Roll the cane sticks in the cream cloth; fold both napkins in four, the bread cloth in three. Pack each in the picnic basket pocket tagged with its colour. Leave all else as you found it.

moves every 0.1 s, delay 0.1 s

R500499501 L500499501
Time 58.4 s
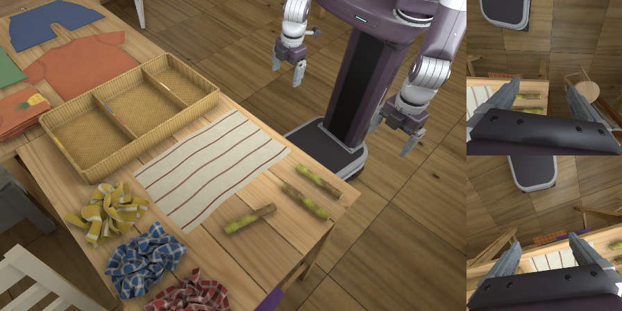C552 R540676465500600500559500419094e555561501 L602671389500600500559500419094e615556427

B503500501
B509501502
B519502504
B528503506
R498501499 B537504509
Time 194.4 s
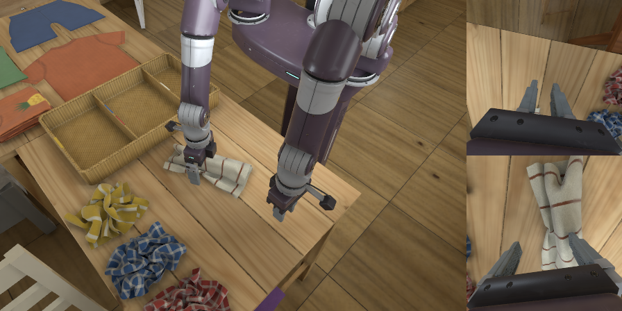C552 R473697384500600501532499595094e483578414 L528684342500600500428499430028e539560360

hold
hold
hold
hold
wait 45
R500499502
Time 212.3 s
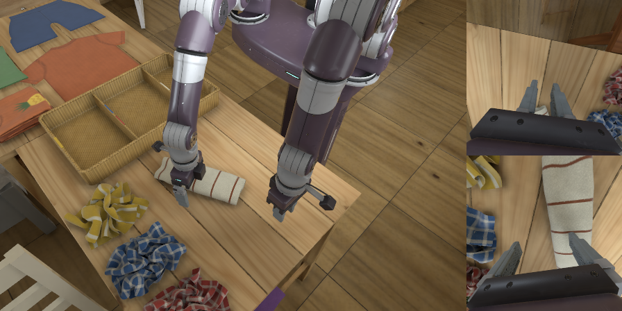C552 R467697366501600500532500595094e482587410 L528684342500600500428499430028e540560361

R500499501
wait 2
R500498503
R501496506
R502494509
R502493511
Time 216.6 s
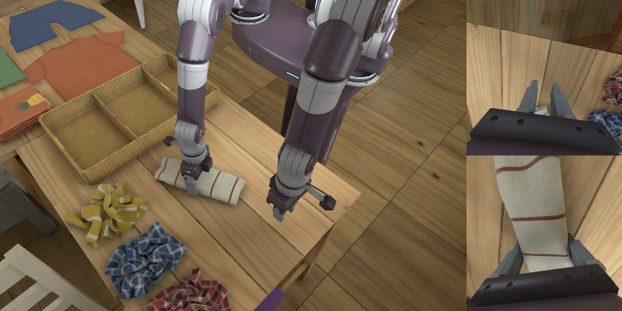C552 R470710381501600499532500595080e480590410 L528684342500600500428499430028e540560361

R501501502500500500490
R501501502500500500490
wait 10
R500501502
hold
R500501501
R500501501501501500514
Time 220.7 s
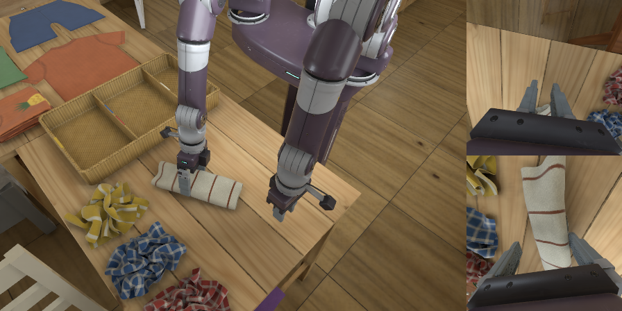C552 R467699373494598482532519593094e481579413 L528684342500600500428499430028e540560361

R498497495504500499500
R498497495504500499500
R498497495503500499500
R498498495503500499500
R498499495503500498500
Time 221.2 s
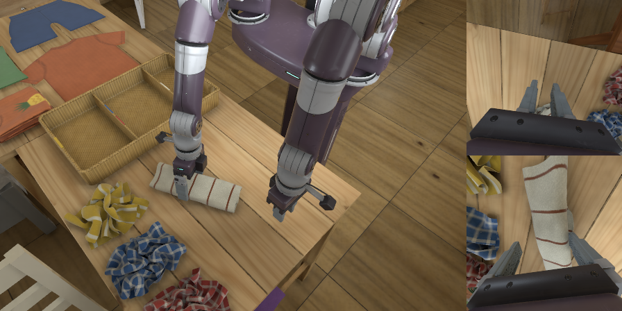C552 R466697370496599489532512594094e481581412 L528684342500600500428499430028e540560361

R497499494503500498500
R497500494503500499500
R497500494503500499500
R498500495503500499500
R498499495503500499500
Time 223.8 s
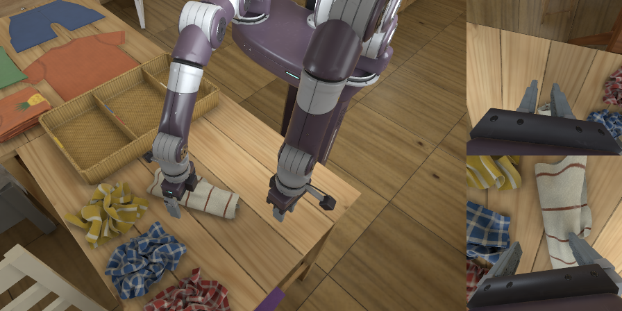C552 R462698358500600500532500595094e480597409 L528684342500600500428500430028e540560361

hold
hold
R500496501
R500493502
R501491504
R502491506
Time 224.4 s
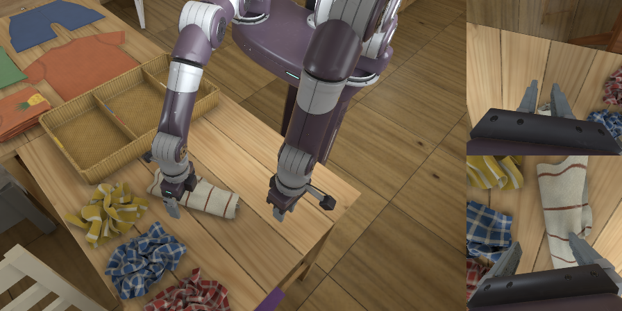C552 R462697358500600500532500595094e480596409 L528684342500600500428500430028e540560361

R504494511
R505498515
R506500517
R506501517
R505503515
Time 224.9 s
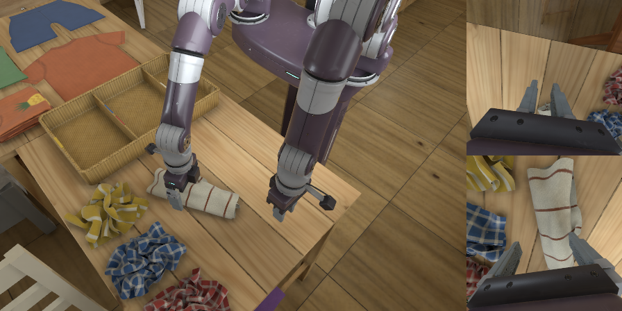C552 R464695363500600499532500595094e481588410 L528684342500600500428500430028e540560361

R503504512
R502506507
R501508503
R500510501
R499510501
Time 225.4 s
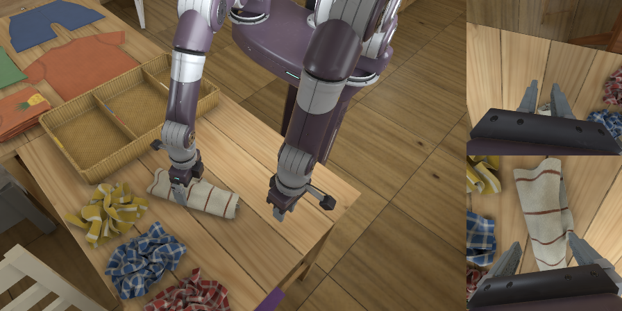C552 R465698368500600500532500595094e481588410 L528684342500600500428499430028e540560361

R500511502
R500510501
R500510501
R500510501
R500510501
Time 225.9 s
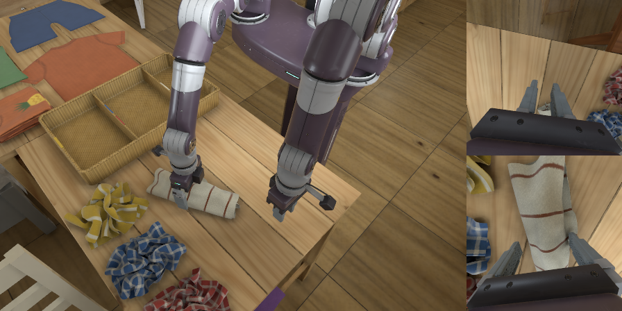C552 R465704368500600500532500595094e480593410 L528684342500600500428499430028e540560361

R501510502
R500507501
R500505502
R500502501
R500500501
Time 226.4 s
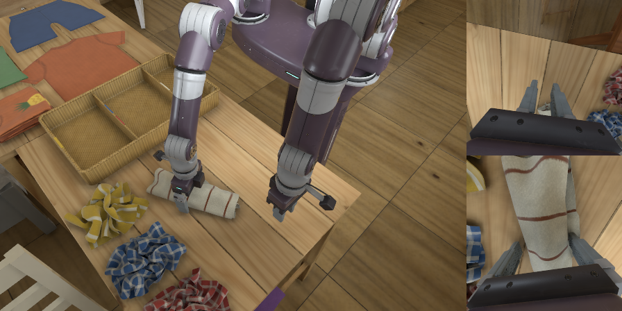C552 R465709368500600500532500595094e480598409 L528684342500600500428499430028e540560361

hold
hold
hold
R500499501500500500491
hold
hold
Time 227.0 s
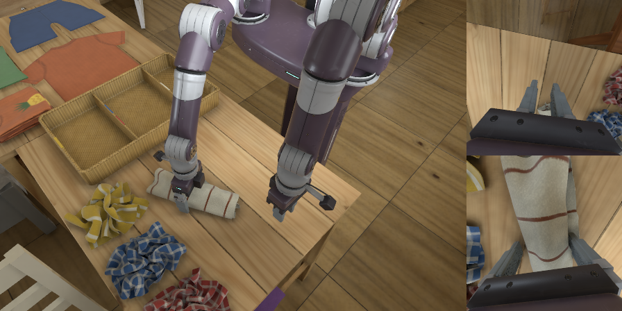C552 R465710368500600500532500595085e480598409 L528684342500600500428499430028e540560361

hold
R500499501500500500493
hold
R500499500
R500499500499500500494
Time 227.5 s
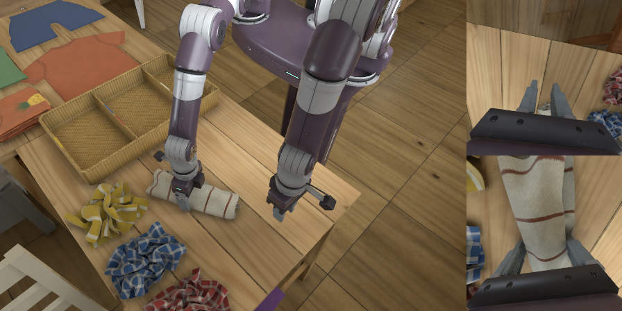C552 R465710368500600500532500595078e480598409 L528684342500600500428499430028e540560361

hold
R500499501500500500500
hold
hold
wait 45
R500499501500500500492
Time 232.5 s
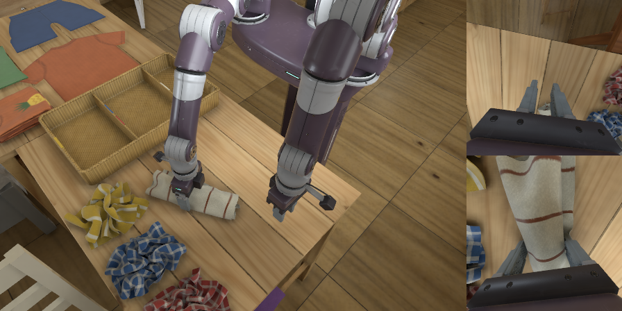C552 R465709367500600500532500595072e480598409 L528684342500600500428499430028e540560361

hold
hold
hold
R500499501500500500494
hold
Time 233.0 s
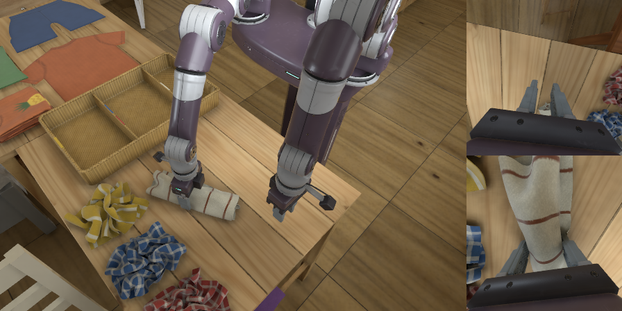C552 R465709367500600500532500595064e480598409 L528684342500600500428499430028e540560361

hold
R500499501499500500490
hold
R499499501
hold
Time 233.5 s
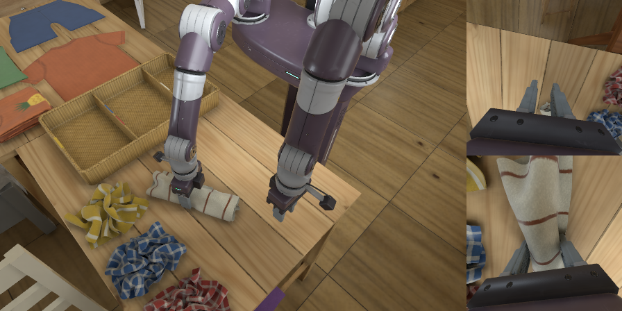C552 R465709367500600500532500595056e480598409 L528684342500600500428499430028e540560361

R500499500
hold
R500499501
hold
hold
R500497501
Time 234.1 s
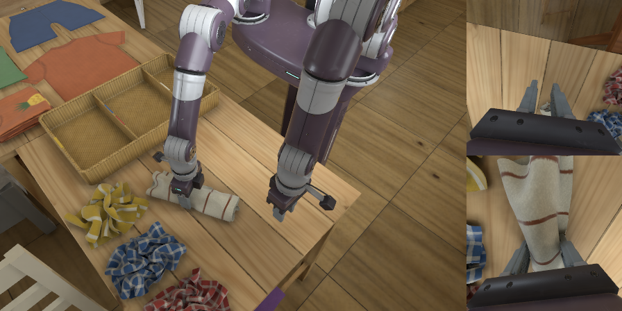C552 R465709367500600500532500595056e480598409 L528684342500600500428499430028e540560361

R500494502
R501489502
R501484502
R501482503
R500480504
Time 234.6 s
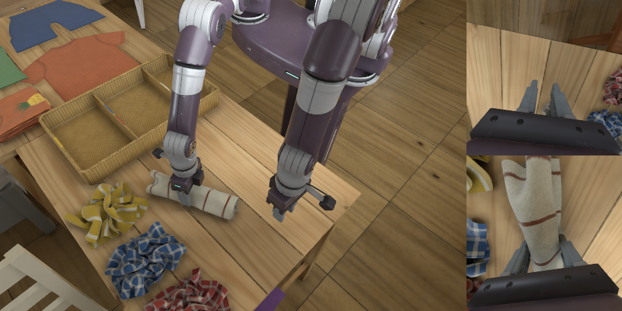C552 R465705367500600500532500595056e480595409 L528684342500600500428500430028e540560361

R500478505
R500477506500501500500
R500477512500502500500
R499478518500503500500
R499479525500504500500
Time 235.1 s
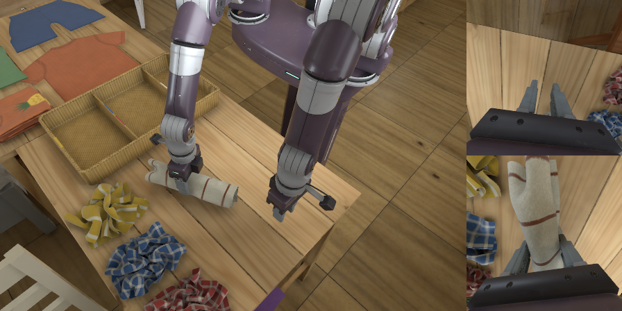C552 R465694371500600499534501594056e480583412 L528684342500600500428500430028e540560361

R499480530501504500500
R498479533501505499500
R497479534501505499500
R497478535500505500500
R498478535501505500500
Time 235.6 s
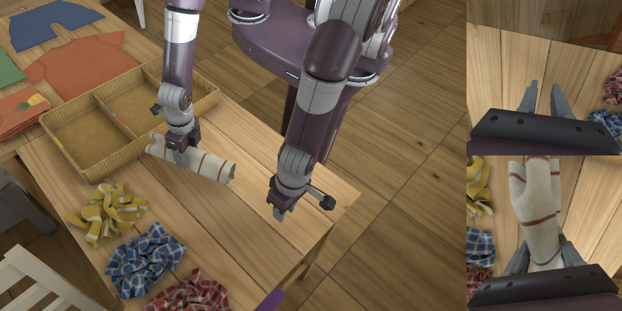C552 R463684387500600500542500591056e479568419 L528684342500600500428500430028e540560361

R498479535501505500500
R498480536501505500500
R496483536500505500500
R495487537500505500500
R492491541501505500500
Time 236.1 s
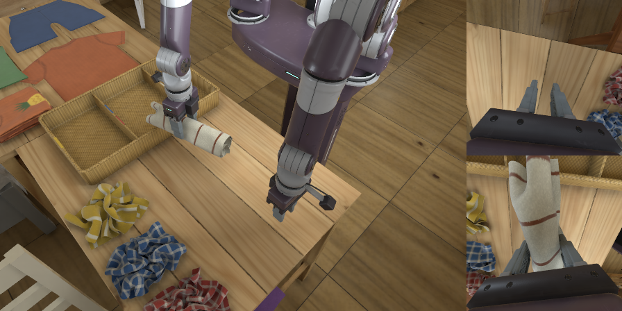C552 R461674405500600499551501586056e477554430 L528684342500600500428500430028e540560361

R490494543501505500500
R489497544501505500500
R488499545501505500500
R488499546501505500500
R488499545500504500500
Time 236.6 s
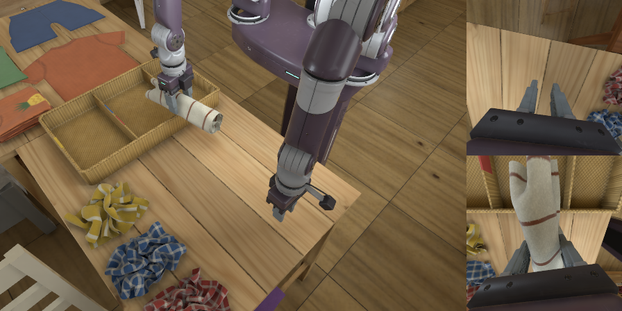C552 R455672428501600500558500581056e470548442 L528684342500600500428500430028e540560361

R489499544500504500500
R489498544501505501500
R489499545501505501500
R488499545501505500500 L501499501
R487499545500504500500
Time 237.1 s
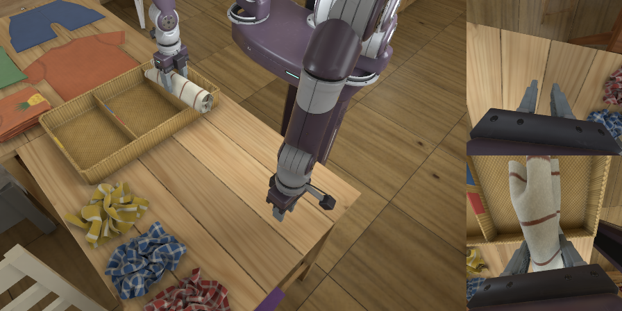C552 R449672452500600500565500576056e461546457 L528684342500600500428500430028e540560361

R487499544500504500500
R488499543500505500500
R489499541500504500500
R490500536500503500500
R492501530
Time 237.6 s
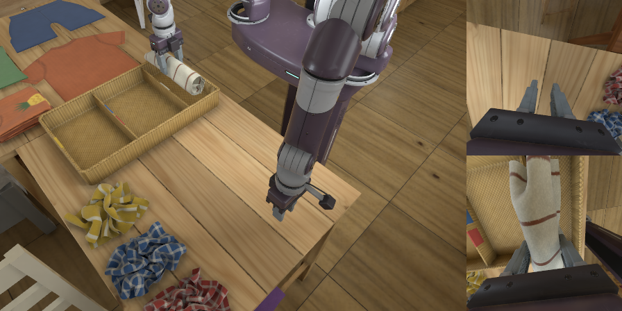C552 R442673474501600500571500571056e454547474 L528684342500600500428500430028e540560361

R495502523500501501500 L501499500
R497503517
R498502512
R499501508
hold
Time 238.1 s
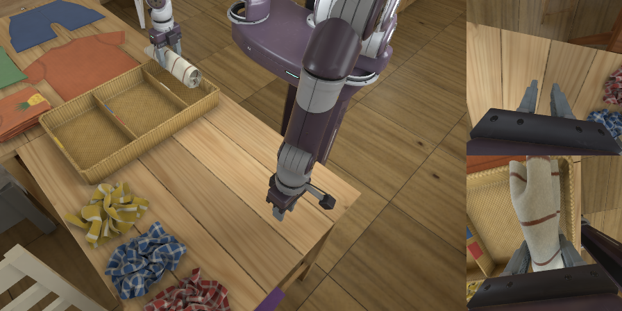C552 R440674484500600500572500570056e452548484 L528684342500600499428500430028e540560361

R501499501
hold
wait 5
R502498500
hold
R501498500
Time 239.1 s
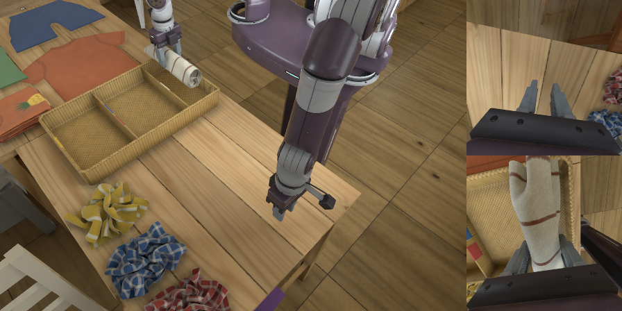C552 R440675484500600500572500570056e452549484 L528684342500600499428500430028e540560361

hold
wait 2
R501503500
R502507500
R502512499e494513499 Le500500499
R502516499e492517499 Le500500499
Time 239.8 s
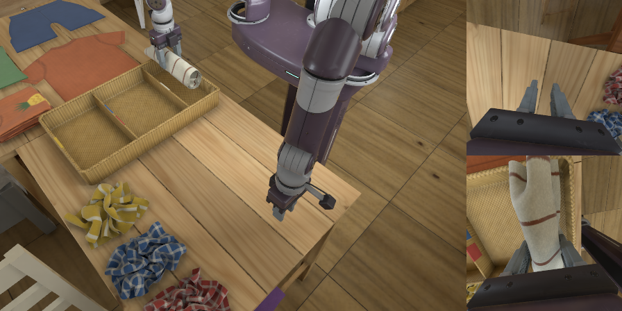C552 R440676484500600500572500570056e450550484 L528684342500600499428499430028e540560361

R502518500500500500504e490519499 Le500500499
R502517500e489518499
R502517500e489518499 Le500501499
R502515500e491516499 Le500500499
R502514500
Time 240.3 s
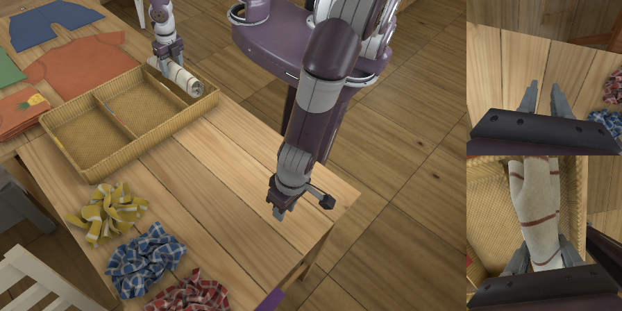C552 R440687483500600500572500570055e445560484 L528684342500600499428499430028e540560361

R502514500
R501514500
R501513501
R501513501
R502512501
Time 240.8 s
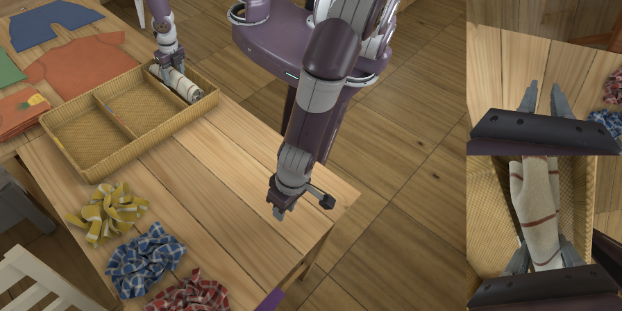C552 R440695483500600500572500570055e440568484 L528684342500600499428499430028e540560361

R504511502
R505509503
R504507503
R504506504
R505507504
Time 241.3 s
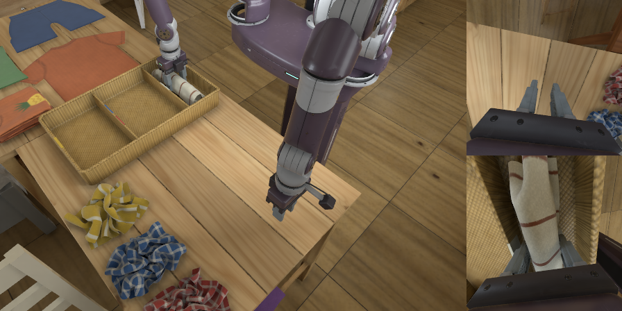C552 R441702484500600500572500570055e437575485 L528684342500600499428499430028e540560361

R505507503
R505506503
R505506503
R503505503
R502503502
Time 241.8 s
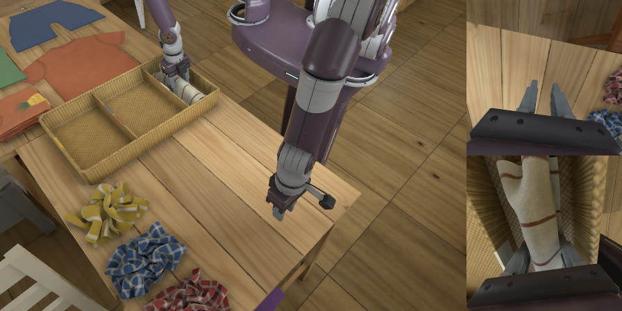C552 R443706486500600500572500570055e436579487 L528684342500600499428500430028e540560361

R502502501
R502501500
hold
hold
hold
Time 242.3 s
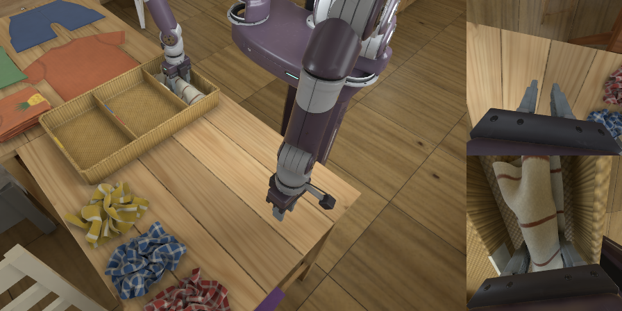C552 R444708487500600500572500570055e435581487 L528684342500600499428499430028e540560360

hold
hold
hold
hold
hold
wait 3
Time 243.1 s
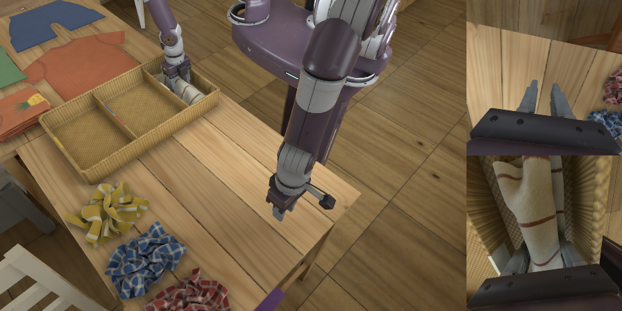C552 R444708487500600500572500570055e435581487 L528684342500600499428500430028e540560360

hold
hold
hold
hold
hold
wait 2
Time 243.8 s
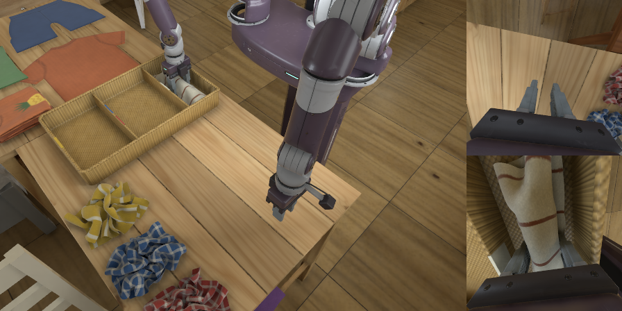C552 R444708487500600500572500570055e435581487 L528684342500600499428499430028e540560360

R500500500500500500514
hold
R501499500500500500492
R501499500
hold
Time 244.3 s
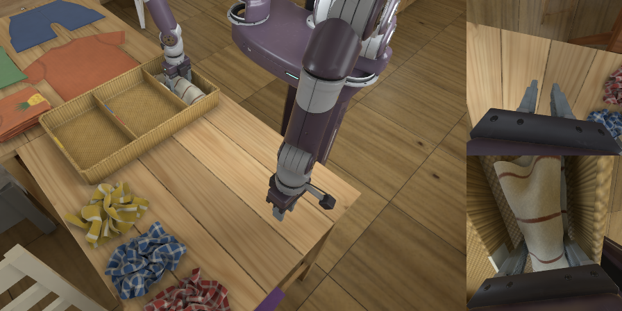C552 R444708487500600500572500570061e435581487 L528684342500600499428499430028e540560360

hold
hold
R500499501
hold
hold
hold
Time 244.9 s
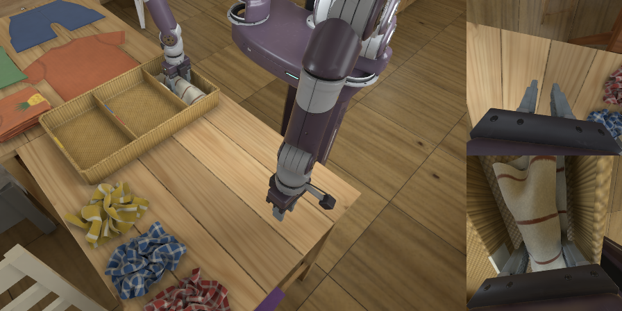C552 R444708487500600500572500570061e435581487 L528684342500600499428499430028e540560360

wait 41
R501499500500500500506
hold
R501498500
R501495500
R501491500
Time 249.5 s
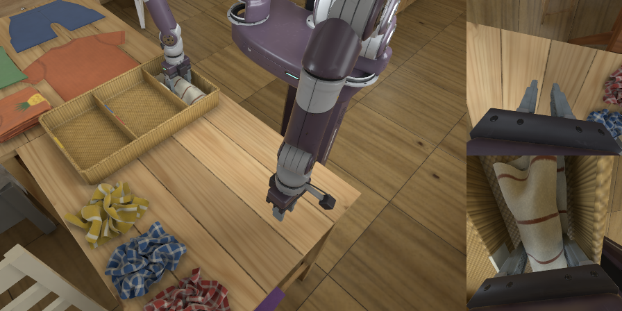C552 R444708487501600500572500570067e435581487 L528684342500600499428500430028e540560360

R501487500
R501485500
R501484501
R501484501
R501484500
